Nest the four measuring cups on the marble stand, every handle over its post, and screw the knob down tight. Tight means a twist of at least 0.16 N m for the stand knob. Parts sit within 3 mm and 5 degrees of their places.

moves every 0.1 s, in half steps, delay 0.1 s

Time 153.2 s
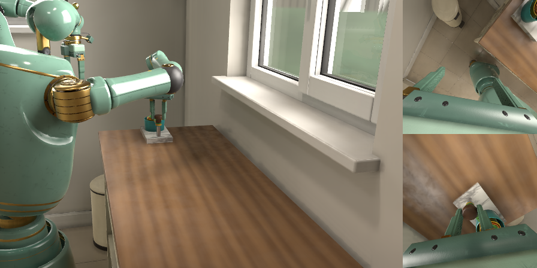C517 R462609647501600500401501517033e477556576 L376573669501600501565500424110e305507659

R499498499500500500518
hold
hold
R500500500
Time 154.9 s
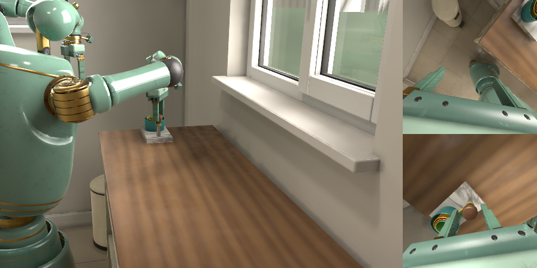C517 R461609646500600501480501402051e477550575 L376573669501600501565500424110e305507659

R500498500500382500500
R499498499500382500500
R497498500501382501500
R499498499501382501500
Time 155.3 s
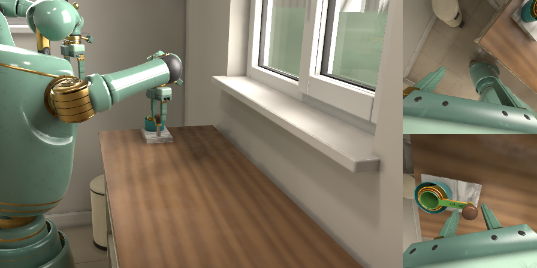C517 R461609646499600500572501430051e476548575 L376573669501600501565500424110e305507659

R499500499503396500500
R499500499501442499500
R500498500500482500500
R500498500
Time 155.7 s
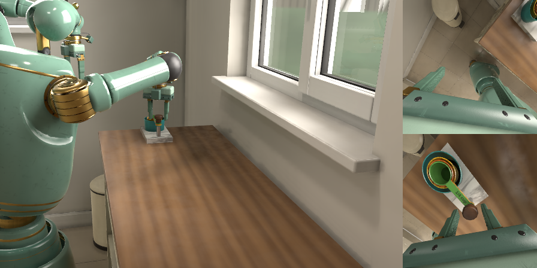C517 R462609646499600500599501483051e476546575 L376573669501600501565500424110e305507659

hold
hold
R499498499500500500494
hold
R500498500500500500494
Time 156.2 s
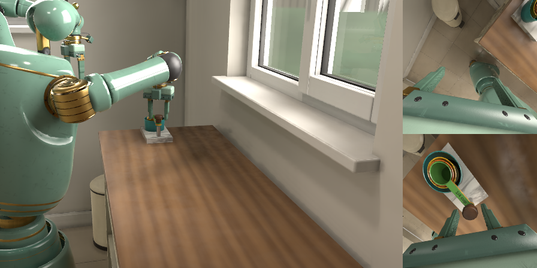C517 R462609646498600500599502483051e476546575 L376573669501600501565500424110e305507659

R500500500500502500494
R499500499500502500494
R499498499500500500494
R500498500500498500494
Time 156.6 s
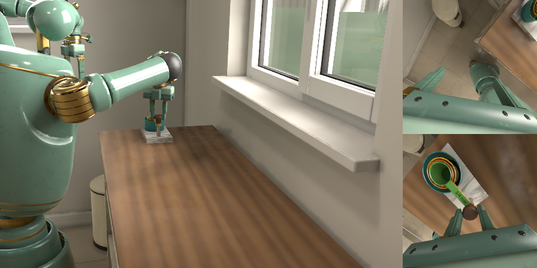C517 R462609646498600500598502483035e476546575 L376573669501600501565500424110e305507659

hold
hold
R499498499500500500494
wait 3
R499498499500510500500
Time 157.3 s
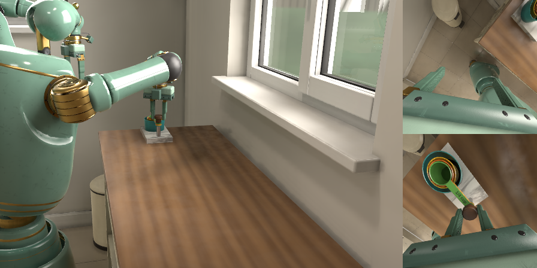C517 R462609646498600500599502483033e476546575 L376573669501600501565500424110e305507659

R499498499500540500500
R499498499500568500500
R499498499500578500500
R500498500500578500500
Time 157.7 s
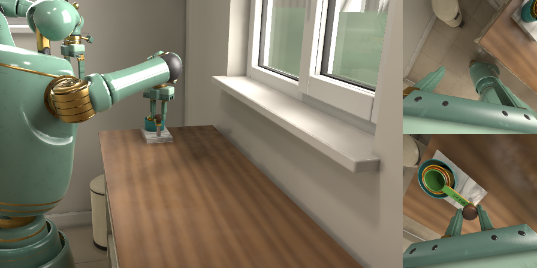C517 R462609646498600501590502457033e476547575 L376573669501600501565500424110e305507659

R500498500500578500500
R500498500500580500500
R499498499499580499500
R499498499499578499500
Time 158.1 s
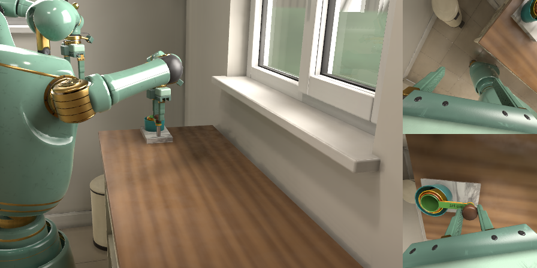C517 R461609646499600501550502414033e477548575 L376573669501600501565500424110e305507659

R499498499500578500500
R499498499500580500500
R499498499499578501500
R499498499499578501500
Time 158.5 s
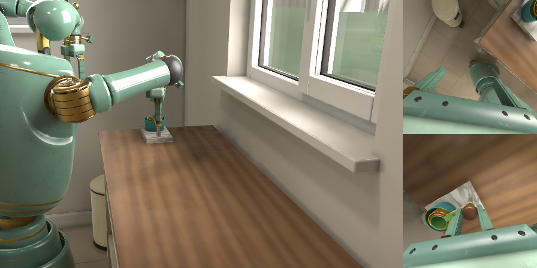C517 R461609646500600501493501400033e477549575 L376573669501600501565500424110e305507659

R499498499500580500500
R499498499500580500500
R499498499500578500500
R499498499500578500500
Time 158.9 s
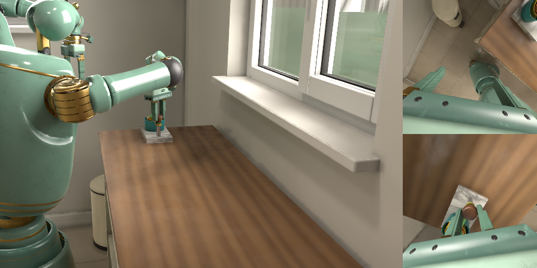C517 R461610647501600501444501417033e477551575 L376573669501600501565500424110e305507659

R499498499500578500500
R499498499500578500500
R499498499500580500500
R499498499500580500500
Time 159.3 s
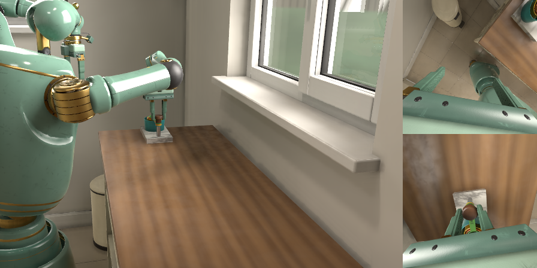C517 R462610647501600500405501470033e477552576 L376573669501600501565500424110e305507659

R499498499500566500500
R499498499501534501500
R500498500501510501500
hold
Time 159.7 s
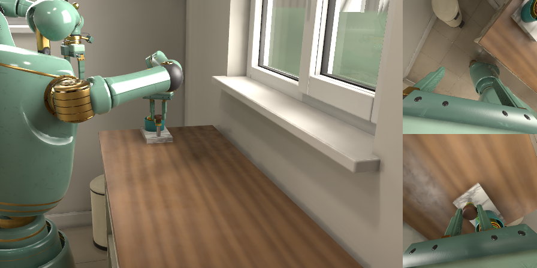C517 R462610647501600500401501515033e477554576 L376573669501600501565500424110e305507659

hold
R500498500500500500518
hold
R499500499
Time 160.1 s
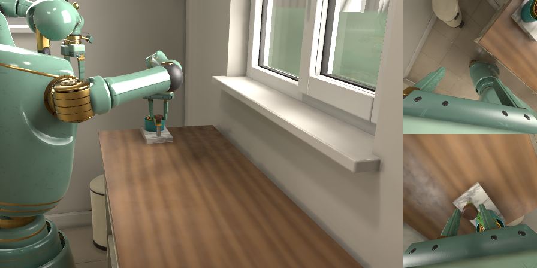C517 R462609647501600500401501516051e477554576 L376573669501600501565500424110e305507659

hold
hold
R500498500500498500500
R500498500500464500500
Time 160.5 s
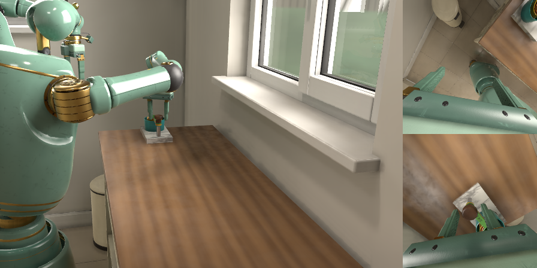C517 R462610647501600500401501515051e477554576 L376573669501600501565500424110e305507659

R499498499500416500500
R499498499500390500500
R500500500500382500500
R500500500501382501500
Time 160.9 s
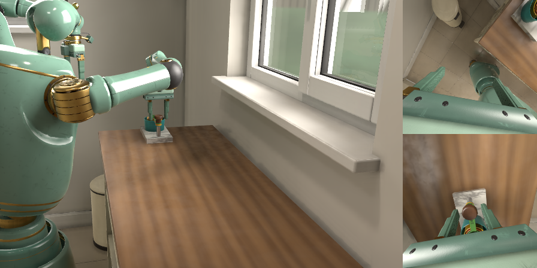C517 R462610647501600500411501454051e477552576 L376573669501600501565500424110e305507659

R499498499501382501500
R500498497501380499500
R500498500501380499500
R500498500500382500500
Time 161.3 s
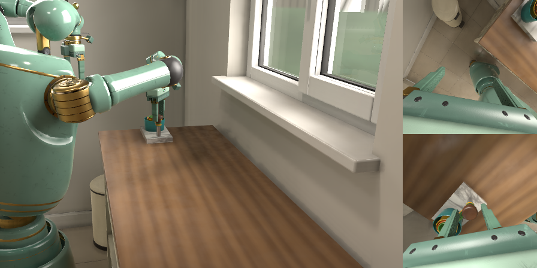C517 R461610646500600501481501402051e477550575 L376573669501600501565500424110e305507659

R500498500500382500500
R499498499500382500500
R499498499501382501500
R499500499501382501500
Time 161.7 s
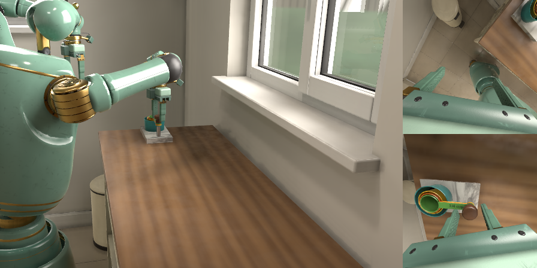C517 R461609646499600500565501424051e476547575 L376573669501600501565500424110e305507659

R499500499501384499500
R499498499501418499500
R500498500500464500500
hold
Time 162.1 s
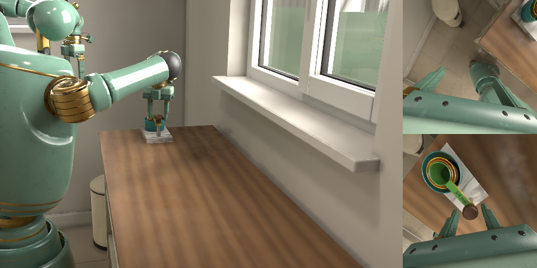C517 R462610646499600500599501484051e476546575 L376573669501600501565500424110e305507659

hold
hold
R499498499500502500494
hold
R499498499500500500494
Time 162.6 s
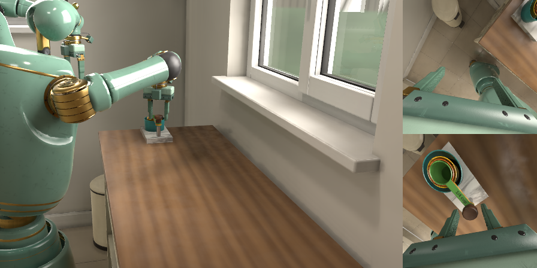C517 R462610646498600500599502485045e475546575 L376573669501600501565500424110e305507659

hold
R500498500500500500494
hold
R499500499500500500494
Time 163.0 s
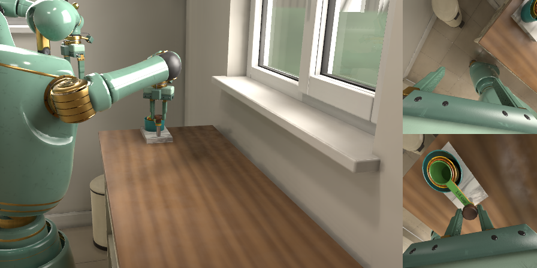C517 R462609646498600499599502484034e475546575 L376573669501600501565500424110e305507659

hold
R499500499500500500494
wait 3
R500498500
hold
hold
R500498500501510499500
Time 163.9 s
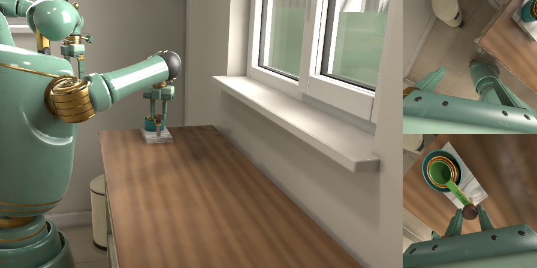C517 R462609646498600499599502484033e475546576 L376573669501600501565500424110e305507659

R500498500500540500500
R500500500500566500500
R500500500500576500500
R500500500500578500500
